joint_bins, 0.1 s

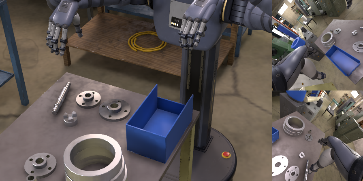R joints 95 41 -54 96 -113 105 -136, 571 -217 315, 0 0 -100, 100 0 0, 96, tips 15 -12 123, 21 106 124, 4 106 125, -13 107 122, -28 104 102. L joints 114 45 -64 107 88 -101 46, 473 166 373, 5 4 -100, -96 27 -4, 77, tips 15 -1 124, 21 -92 126, 4 -94 125, -13 -95 122, -28 -96 106. Torso joints 680. Camera 1562 545 1075, -70 -37 -62, -45 89 -2

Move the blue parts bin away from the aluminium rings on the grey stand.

128 128 128 128 128 128 128 255 128 128 128 128 128 128 128 128 128 128 128 128 128 128 128 112 130 133 127 127 141 97 150 128 126 128 128 130 128 128 131 128 128 131 128 128 131 129 128
